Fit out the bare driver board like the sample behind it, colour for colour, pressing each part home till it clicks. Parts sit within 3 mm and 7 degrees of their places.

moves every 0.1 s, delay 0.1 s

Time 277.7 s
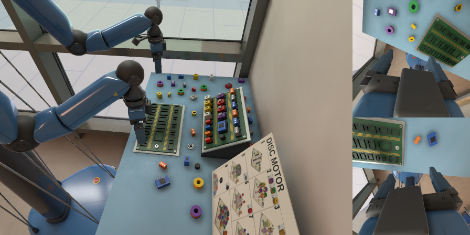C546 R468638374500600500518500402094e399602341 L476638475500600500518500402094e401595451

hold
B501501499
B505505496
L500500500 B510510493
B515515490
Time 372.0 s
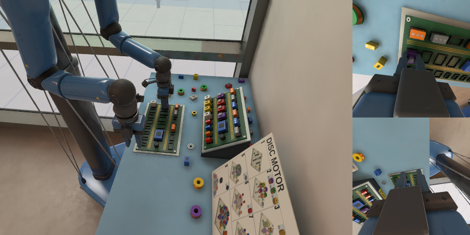C546 R462648366500600500401500511030e390598400 L484680452500600500489500401023e423604499

hold
L499505501
L499505501
L499506501
hold
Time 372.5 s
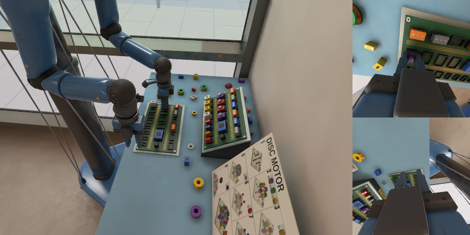C546 R462648366500600500401500511030e390598400 L484681452500600500489500401023e423604499

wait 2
L499505501
L499503501
L499502501
L499501501
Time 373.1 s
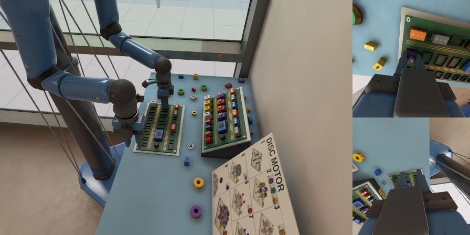C546 R462648366500600500401500511030e390598400 L484681452500600500489500401023e423604499

L499499501
hold
L499498500
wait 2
L499498501500500500515
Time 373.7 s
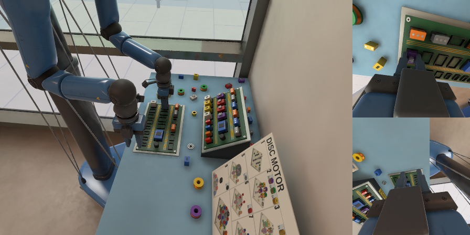C546 R462648366500600500401500511030e390598400 L484681452500600500489500401023e422604499

L499498501500500500509
hold
hold
L500500500
hold
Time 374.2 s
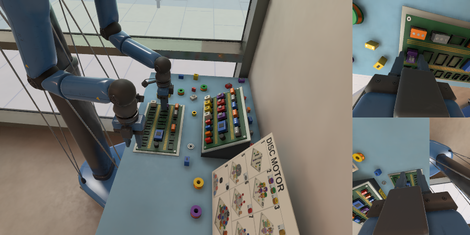C546 R462648366500600500401500511030e390598400 L484681452500600500489500401037e422604500

hold
hold
hold
hold
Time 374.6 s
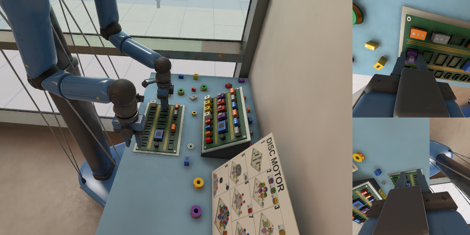C546 R462648366500600500401500511030e390598400 L484681452500600500489500401032e422604500

L500495500
L500490500
L500485500
L502482502
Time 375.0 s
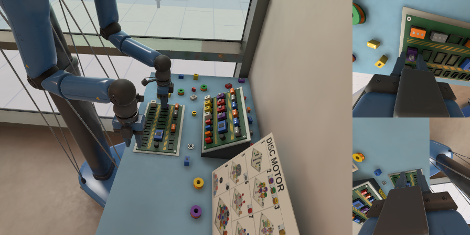C546 R462648366500600500401500511030e390598400 L484678452500600500489500401032e422604500

L507482509501501500500
L513485518501502500500
L517489525500502500500
L520494530500502500500
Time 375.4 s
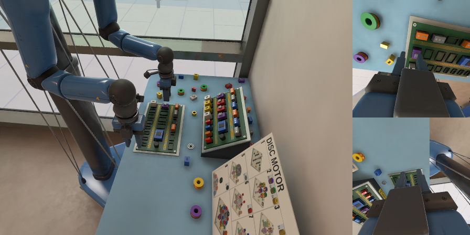C546 R462648366500600500401500511030e390598400 L488671458500600500487500401032e421603500

L522497532500503500500
L523498532501503500500
L523498533501503500500
L523499533501503500500
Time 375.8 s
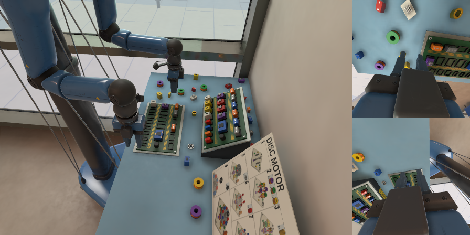C546 R462648366500600500401500511030e390598400 L498669472500600500483500401032e421604496

L523500533501503500500
L522500534500504500500
L521500534500504499500
L521501533501503499500
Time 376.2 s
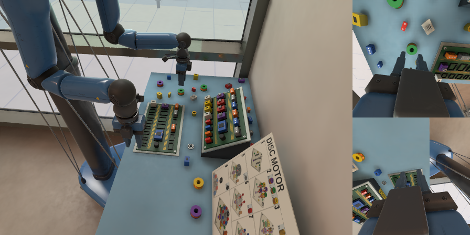C546 R462648366500600500401500511030e390598400 L507669486499600499478499402032e427604493

L522501533501503500500
L522501533501503500500
L521502532501503500500
L521503530501503500500
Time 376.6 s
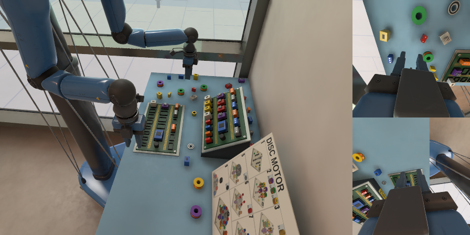C546 R462648366500600500401500511030e390598400 L517670501500600500473500404032e436604493

L520503528
L517505526500502500500
L513508522500502500500
L511510518
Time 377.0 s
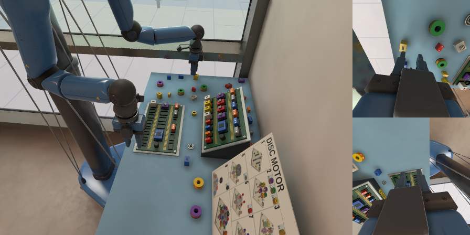C546 R462648366500600500401500511030e390598400 L525672513499600499470499405032e447603496

L507513511501501499500
L504515506
L502515502
L501512501
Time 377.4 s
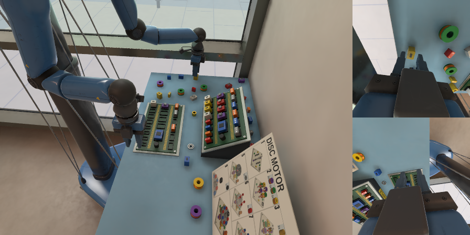C546 R462648366500600500401500511030e390598400 L528678518500600500469500405032e452602498

L500509500
L500507500
hold
hold
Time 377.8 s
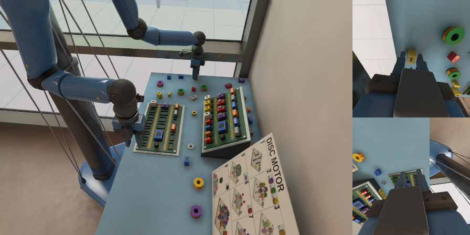C546 R462648366500600500401500511030e390598400 L528682518500600500469500405032e453601499

hold
L499500500
hold
hold
L500500500500500500468
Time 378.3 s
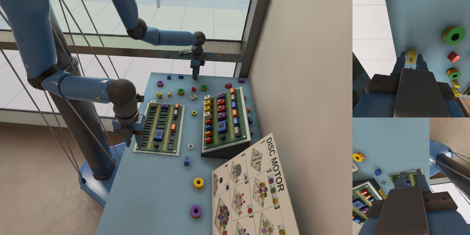C546 R462648366500600500401500511030e390598400 L528682518500600500469500405032e453601499

hold
hold
hold
hold
hold
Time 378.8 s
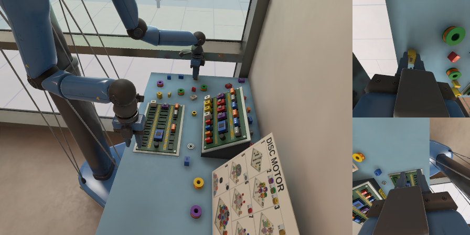C546 R462648366500600500401500511030e390598400 L528682518500600500469500405019e453601499

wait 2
L500495500
L500490500
L500485500
L499481499
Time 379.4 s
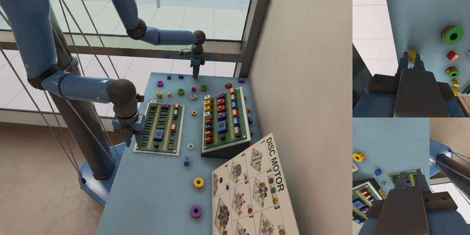C546 R462648366500600500401500511030e390598400 L528680518500600500469500405019e452602498

L496477496
L492477491
L485482483500499501500
L479487475500498501500
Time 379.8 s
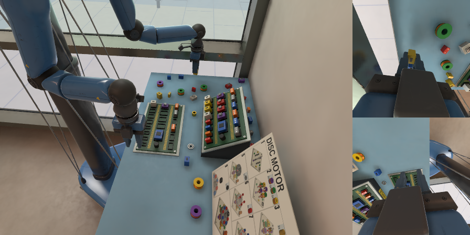C546 R462648366500600500401500511030e390598400 L526671516500600501469501405019e449603497

L476492471500498500500
L475495470499498500500
L475498470499497500500
L474499471500497500500
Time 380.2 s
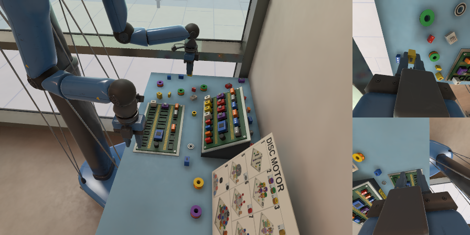C546 R462648366500600500401500511030e390598400 L516667504500600501472501404019e437604494

L475500472500498500500
L476501471499498500500
L476501470499497501500
L476500470500497501500
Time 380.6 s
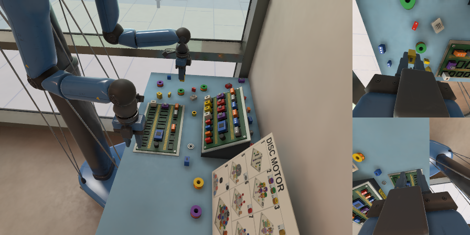C546 R462648366500600500401500511030e390598400 L505666491500600501476501403019e425604493

L476500469500497500500
L476500469499497500500
L476499469499497500500
L475500469499497500500
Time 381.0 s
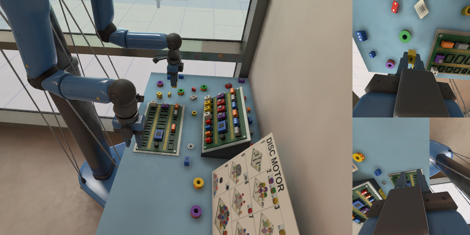C546 R462648366500600500401500511030e390598400 L495666477500600501480501402019e417603496

L475500469499497500500
L476501469
L477501470499498501500
L477502472499498501500
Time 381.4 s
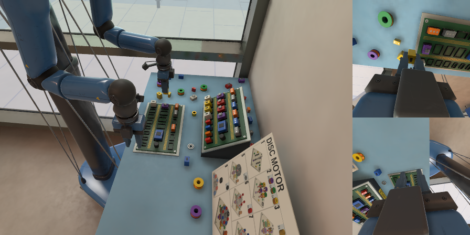C546 R462648366500600500401500511030e390598400 L484666463501600501484501401019e414602502

L478503474500498501500
L480504477500498500500
L483506480
L485508483499499501500
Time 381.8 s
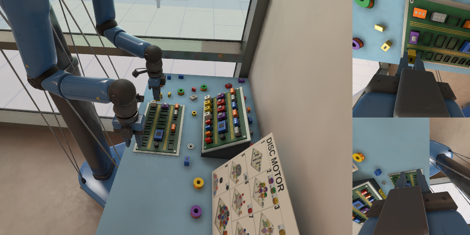C546 R462648366500600500401500511030e390598400 L474668452500600501487501401019e417602507

L488510486
L491512490500499500500
L495512494
L498511497
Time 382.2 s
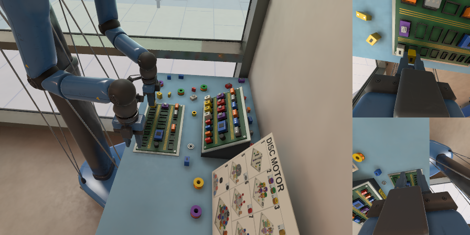C546 R462648366500600500401500511030e390598400 L469672446500600501489501401019e419602507

L499509499
L500506500
L500503500
hold
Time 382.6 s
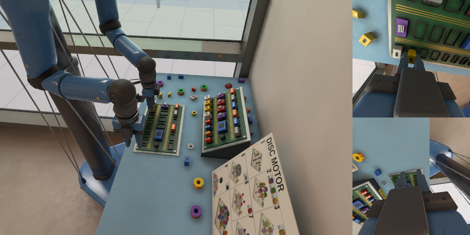C546 R462648366500600500401500511030e390598400 L468676445500600501489501401019e420603507

hold
L501501500
L501503499
L500503499
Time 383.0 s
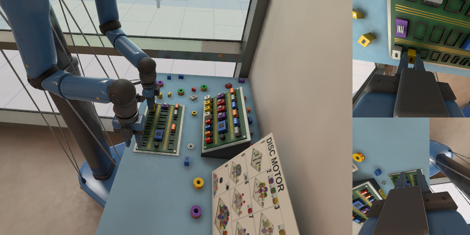C546 R462648366500600500401500511030e390598400 L468677445500600501489501401019e420603507

L500502500
hold
L501502500
L501503500
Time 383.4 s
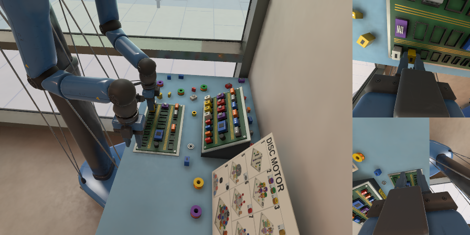C546 R462648366500600500401500511030e390598400 L468678445500600501489501401019e420603507

L501503500
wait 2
L501503500
L501504499
L501505499
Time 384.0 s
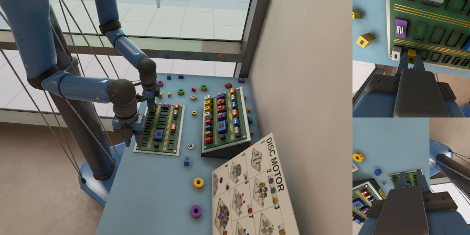C546 R462648366500600500401500511030e390598400 L468678445500600501489501401019e421603506

L501505499
L501505499
L501505499
L501505499
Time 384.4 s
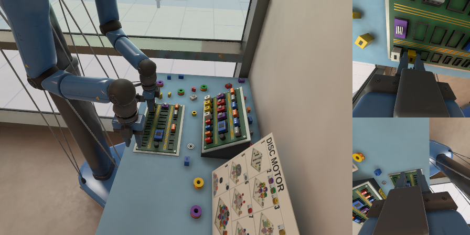C546 R462648366500600500401500511030e390598400 L468679445500600501489501401019e421603506

L501506500
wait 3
L501505499
L501504499
L501502499
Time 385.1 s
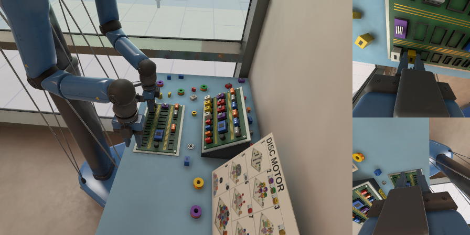C546 R462648366500600500401500511030e390598400 L468679445500600501489501401019e421603506

L501501499499500500500
L501499499
L501498499
hold
hold
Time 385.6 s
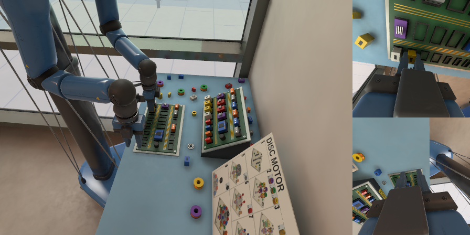C546 R462648366500600500401500511030e390598400 L468679445499600501489501401019e421603506

L501498499500500500514
L501498499500500500506
hold
hold
hold
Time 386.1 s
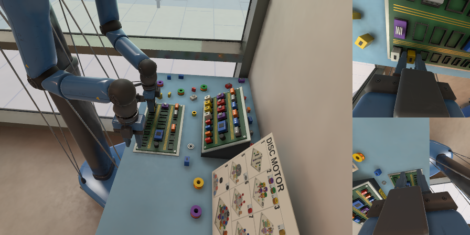C546 R462648366500600500401500511030e390598400 L469679445499600501489501401025e421603506

hold
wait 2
L500496500
L500490500
L501485501
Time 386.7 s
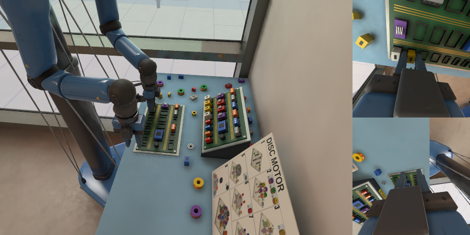C546 R462648366500600500401500511030e390598400 L469678445499600501489501401025e421603506

L503483503
L510484509500502500500
L519487515500503500500
L526492520500504500500
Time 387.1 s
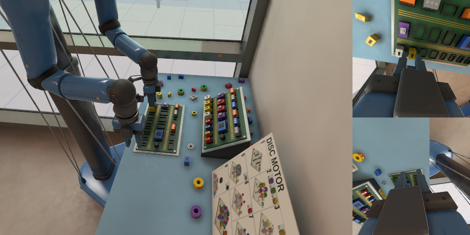C546 R462648366500600500401500511030e390598400 L471671447499600501488501401025e419602507

L529495522500505500500
L531497524500506499500
L531499525500506499500
L531500526501506500500
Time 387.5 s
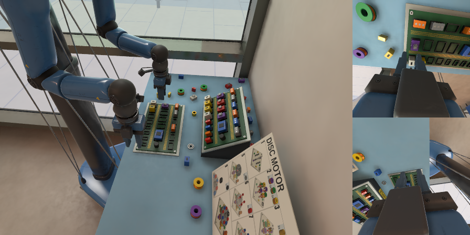C546 R462648366500600500401500511030e390598400 L483668456499600500480500402025e418603502

L532500526501507500500
L533500526501507499500
L533500525501507499500
L532499524500507500500
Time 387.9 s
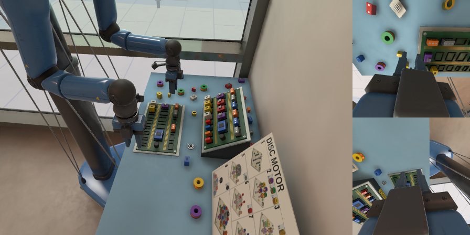C546 R462648366500600500401500511030e390598400 L497668468500600500471500404025e422604496

L531498524500507500500
L530500523501507499500
L529503522501506499500
L526506521500505500500
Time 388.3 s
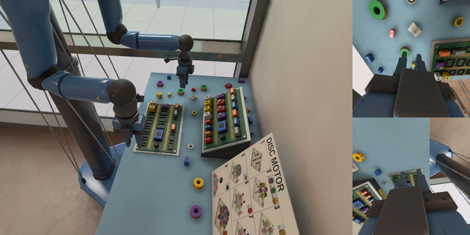C546 R462648366500600500401500511030e390598400 L510668479500600500461500408025e432604493

L522510519500505500500
L518514516501504499500
L515516512501503499500
L510517507500502500500
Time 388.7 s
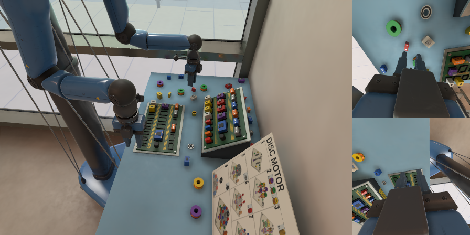C546 R462648366500600500401500511030e390598400 L520673487500600500454500411025e441604492

L506516503500502500500
L502515501
L500513501
L499510501
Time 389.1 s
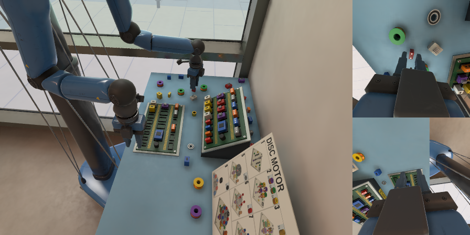C546 R462648366500600500401500511030e390598400 L523680489500600500451500413025e446603492

L499507500
L499504500
hold
L500500500
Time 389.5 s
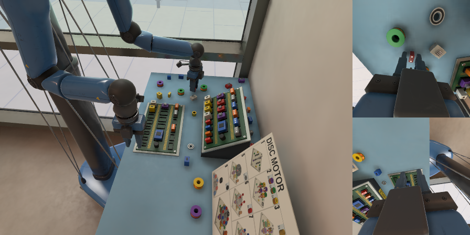C546 R462648366500600500401500511030e390598400 L523684489500600500452500413025e446603492

hold
L500500500500500500475
hold
hold
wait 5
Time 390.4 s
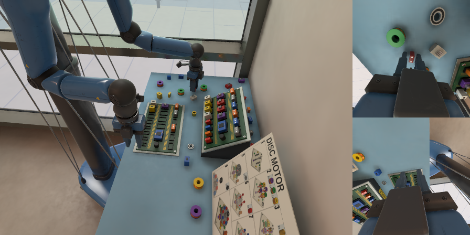C546 R462648366500600500401500511030e390598400 L523684489500600500452500413017e446603492

hold
hold
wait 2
L500495500
L500490500
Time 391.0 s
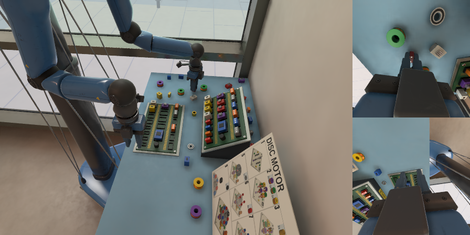C546 R462648366500600500401500511030e390598400 L523684489500600500452500413011e446603492

L500486500
L499483499
L496479495500499500500
L493477490500498500500
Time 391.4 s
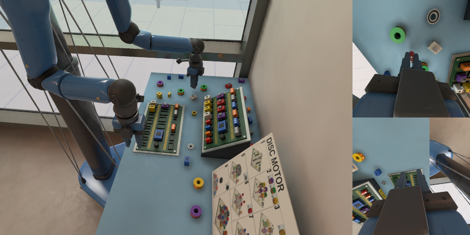C546 R462648366500600500401500511030e390598400 L523677489500600500452500412011e445603492

L486480483500497500500
L480484475500496500500
L477490471500496500500
L476495470499496500500
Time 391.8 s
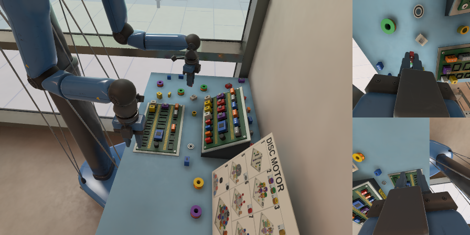C546 R462648366500600500401500511030e390598400 L516668480501600501456501410011e438604492

L475499470499496501500
L475501471500495501500
L476501470500495500500
L476501470499495500500
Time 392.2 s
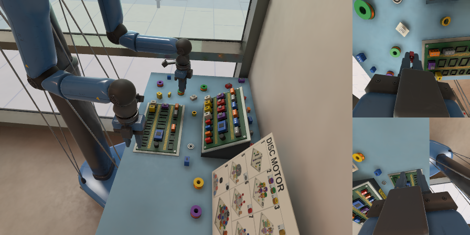C546 R462648366500600500401500511030e390598400 L505668467500600501463501407011e431604493

L476500470499495500500
L475500470499494500500
L476499470499494500500
L476500471499495501500
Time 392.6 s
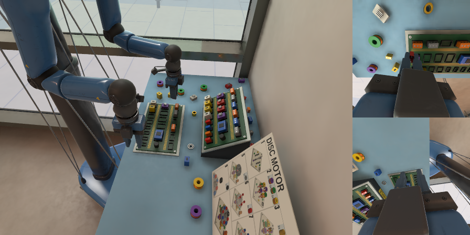C546 R462648366500600500401500511030e390598400 L495668453501600500471501404011e427604495

L476500471500495501500
L476500470500495500500
L476500470499495500500
L476500470499495501500
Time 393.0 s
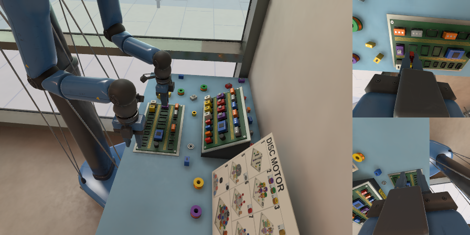C546 R462648366500600500401500511030e390598400 L484668440501600501478501402011e427604497

L477500471499495501500
L478501472500496500500
L480502474500497500500
L482504477499497501500
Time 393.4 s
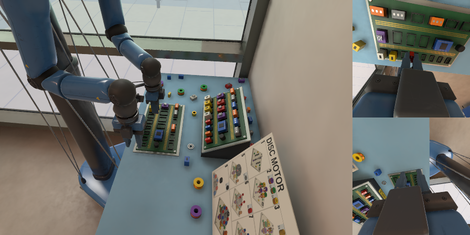C546 R462648366500600500401500511030e390598400 L474668428501600501485501401011e430604495

L484506480499497501500
L486508482
L489510486500498500500
L492512490
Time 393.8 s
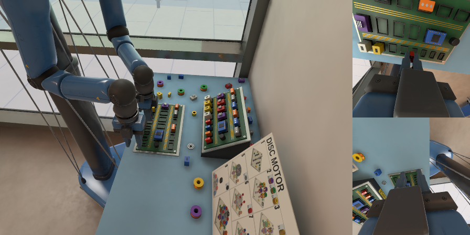C546 R462648366500600500401500511030e390598400 L467672419500600500488500401011e432604491

L496512494499499500500
L498511498
L500509500
L500506501
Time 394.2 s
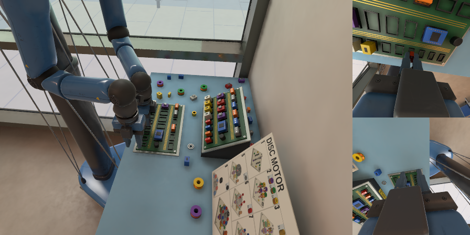C546 R462648366500600500401500511030e390598400 L465677417500600500490500401011e433604489

L500503501
L500501500
hold
hold
L500501501
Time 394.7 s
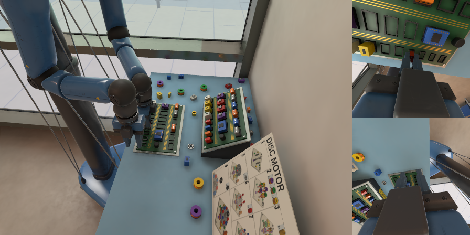C546 R462648366500600500401500511030e390598400 L466678417500600500490500401011e433604489

L499502501
L499503500
hold
L500502500
